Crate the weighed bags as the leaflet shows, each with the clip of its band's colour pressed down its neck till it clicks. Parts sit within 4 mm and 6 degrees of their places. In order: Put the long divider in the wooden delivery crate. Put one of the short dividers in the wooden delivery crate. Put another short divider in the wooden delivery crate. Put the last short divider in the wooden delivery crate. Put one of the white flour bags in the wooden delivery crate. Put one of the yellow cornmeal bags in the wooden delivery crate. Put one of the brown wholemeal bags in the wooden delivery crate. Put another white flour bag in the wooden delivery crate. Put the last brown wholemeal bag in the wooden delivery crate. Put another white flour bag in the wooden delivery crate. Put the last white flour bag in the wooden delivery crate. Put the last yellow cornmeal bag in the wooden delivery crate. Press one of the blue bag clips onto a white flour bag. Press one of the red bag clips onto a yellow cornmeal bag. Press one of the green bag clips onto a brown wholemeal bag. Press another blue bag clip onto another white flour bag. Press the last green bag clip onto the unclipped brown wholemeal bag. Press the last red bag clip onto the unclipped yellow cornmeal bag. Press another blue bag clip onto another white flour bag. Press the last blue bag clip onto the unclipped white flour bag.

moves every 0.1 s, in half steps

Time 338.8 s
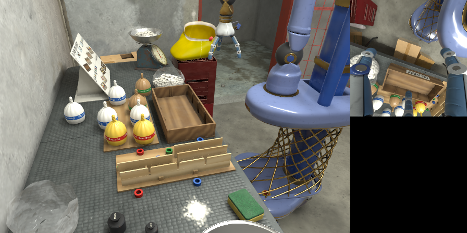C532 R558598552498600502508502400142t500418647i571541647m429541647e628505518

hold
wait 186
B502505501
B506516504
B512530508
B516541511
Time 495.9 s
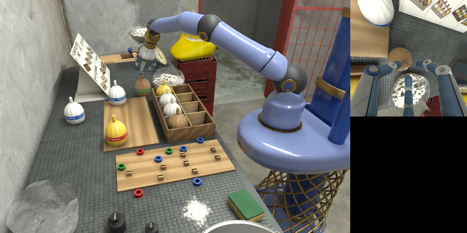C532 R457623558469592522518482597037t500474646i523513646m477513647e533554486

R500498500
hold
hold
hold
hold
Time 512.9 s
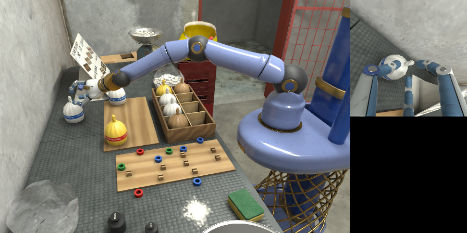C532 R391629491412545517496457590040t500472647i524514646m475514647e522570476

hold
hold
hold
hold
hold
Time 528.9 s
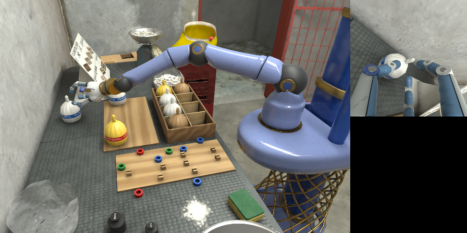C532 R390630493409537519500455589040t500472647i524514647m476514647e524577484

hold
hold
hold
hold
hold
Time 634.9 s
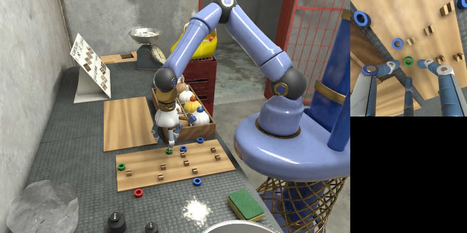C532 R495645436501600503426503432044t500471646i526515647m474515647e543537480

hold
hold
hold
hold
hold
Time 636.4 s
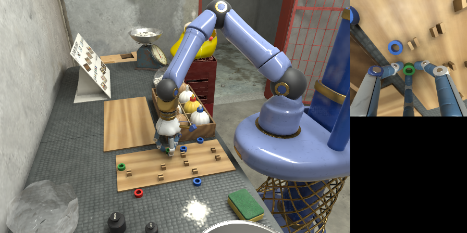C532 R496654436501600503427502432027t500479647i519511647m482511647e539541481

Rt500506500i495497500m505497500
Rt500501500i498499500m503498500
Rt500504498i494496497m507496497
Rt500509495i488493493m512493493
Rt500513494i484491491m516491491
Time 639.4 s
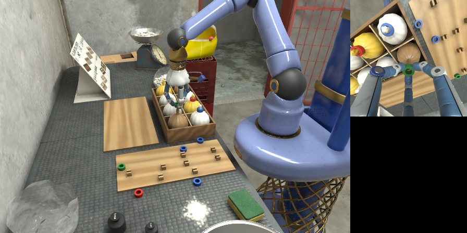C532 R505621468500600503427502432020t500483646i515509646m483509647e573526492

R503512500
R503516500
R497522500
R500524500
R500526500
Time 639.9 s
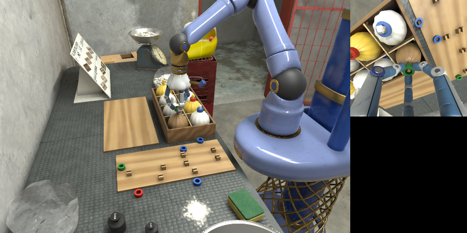C532 R505626468498600502427500432020t500483646i515509646m483509647e573527493

R502526499
R500524500
R500518500t500510495m516491491
R500512500
R500512500
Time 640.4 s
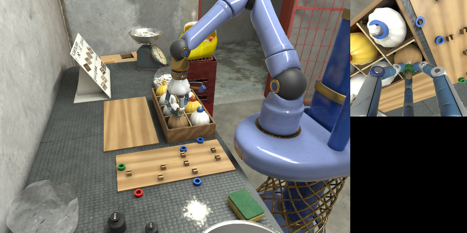C532 R505631468498600502427499432020t500483645i515509646m483509646e571528493

R500506500
R500498500
R497492500
R496490501e503502503
Re501502504
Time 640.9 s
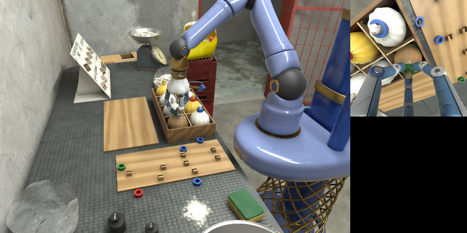C532 R504630467498600502427500432020t500483646i515509646m483509646e571528493

hold
hold
hold
R500496500
hold
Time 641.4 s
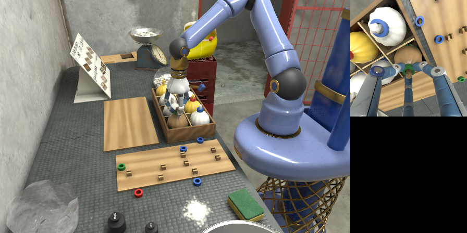C532 R504629468498600502427500432020t500483646i515509646m483509646e571528494

R500498500
hold
R500500500
R500504500
R498508501
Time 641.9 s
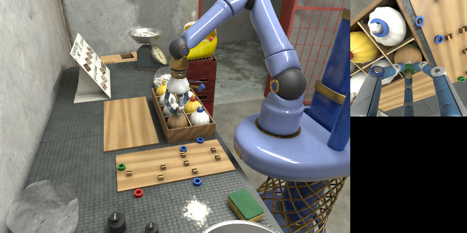C532 R504630468498600502427500432020t500483646i515509646m483509646e571528494

Rt499509496m517492491
hold
hold
hold
hold
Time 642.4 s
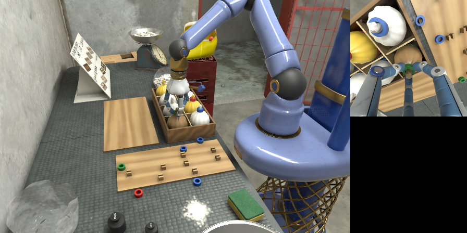C532 R504630468498600502427500432020t500483646i515509646m483510646e570529494

hold
hold
Rt499508497i487494494m515492493
Rt500504499i494497498m507496497
Rt500499500i501500500m500501500
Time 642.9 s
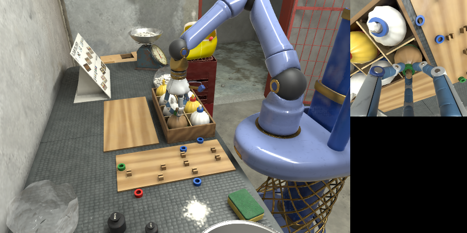C532 R504630468498600502427500432021t500483646i515509646m483510646e570529494

Rm499501500
Rt500498500i501501500m499501500
Rt500498500i501501500m498501500
Rt500496500i503502500m497502500
Rt500491500i509506500m492504500
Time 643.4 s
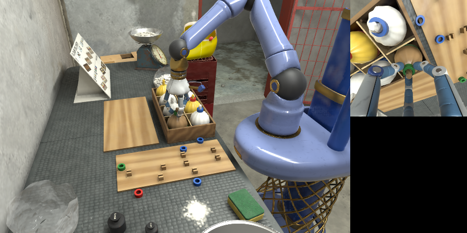C532 R504630468498600502427500432027t500479646i518511647m481511647e570529494

Ri508505500m494503500
Rt500494500i506503500
Rm498501500
Rt500498501
hold
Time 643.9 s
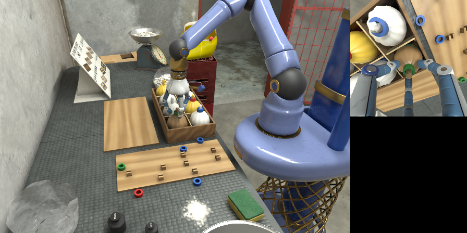C532 R504630468498600502427500432043t500471646i525515647m474515647e570529494

hold
hold
R500496500
R502494499
R502478499
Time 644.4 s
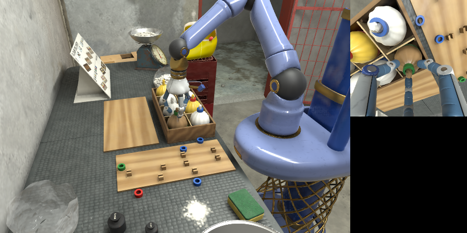C532 R504630468498600502427500432044t500470647i526515647m474515647e571528494

R500460500
R502450496
R502452490e518488490
R505462472e511486485
R513476447e501482476
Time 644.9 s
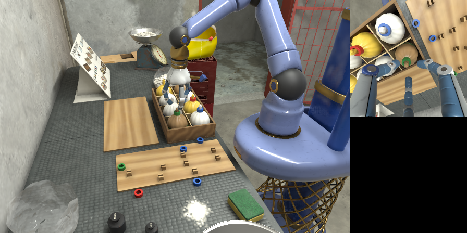C532 R505619465497600502427499432044t500470647i526515647m474515647e575524490

R518492419e489480468
R521504401500500497500e476482460
R525514396e468484456
R526522394e463488456
R526528394499500498500e457492455
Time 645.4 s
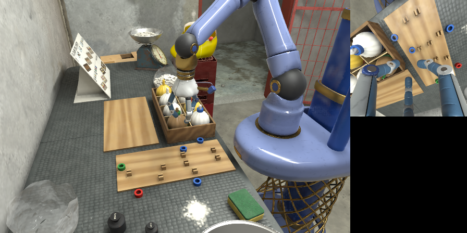C532 R511620440499600503427501432044t500470647i526515647m474515647e569519479

R525532396e450496450
R523536394499500498500e444502445
R522540395e437508443
R520548397499500498500e431518440
R520554400e429524437
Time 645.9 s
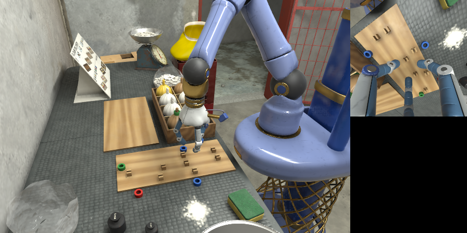C532 R517630412500600503427503432044t500470647i526515647m474515647e553520464

R517558418e435528442
R515558440e444528453
R509554464e456526464
R503546485
R502530496
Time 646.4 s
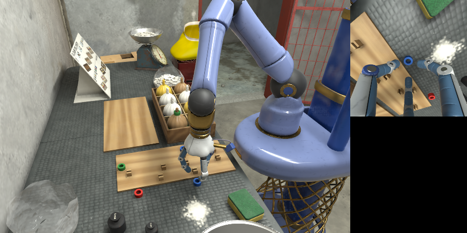C532 R520645398501600503427503432044t500470647i526515647m474515647e539527452

hold
hold
hold
hold
R500500500
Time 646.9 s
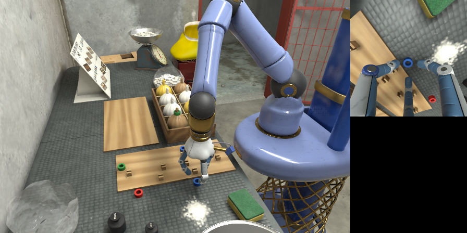C532 R520647398500600503427502432044t500470647i526515647m474515647e538528451

hold
hold
hold
hold
hold
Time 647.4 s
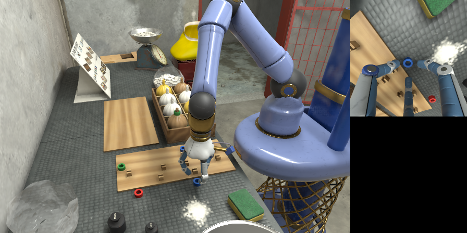C532 R520647398500600503427502432044t500470647i526515647m474515647e538528451

R497526503t500504500i498499500m503499500
R494548505t500506500i496498500m505497500
R495548504500500497500t500506500
R498532501t500506500i496498500m505497500
R500516500t500506500i496497500m505497500
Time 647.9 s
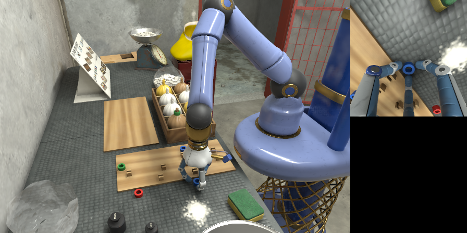C532 R519656399502600503427503432033t500476647i522513646m479512646e533533449

Rt500506500i496498500
Rt500506500i496497500m504498500
Rt500506500i496498500m504497500
Rt500506500i496497500m504498500
Rt500503499i497498499m503498499
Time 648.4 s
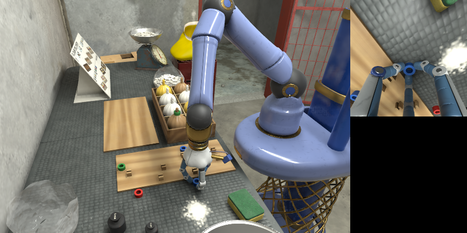C532 R519655399502600503427503432023t500482648i518511647m483510647e533533449

Rt500507496i491495495m508495495
R498506501t500511494i486491492m514492492
R498496501t500513494i485491492m515492492
R498482501m514492493
R500464506t500511495
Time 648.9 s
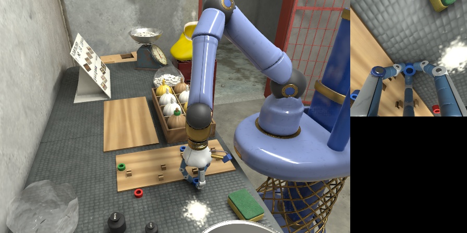C532 R519654399502600503427503432020t500484646i517510646m485509646e534532449

R499450514e530474530
R491440536e543470548
R485436560500500500500e556466560
R480436579e563468565
R479440591e565472565
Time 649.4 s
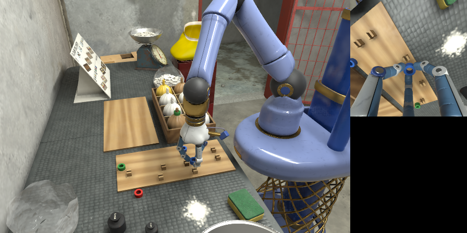C532 R516639410501600503427502432020t500484646i517510646m485509646e547524462

R479446599e568478563
R479450602e566484557
R477454606e562492555
R475458607e555496550
R475462607e549502545
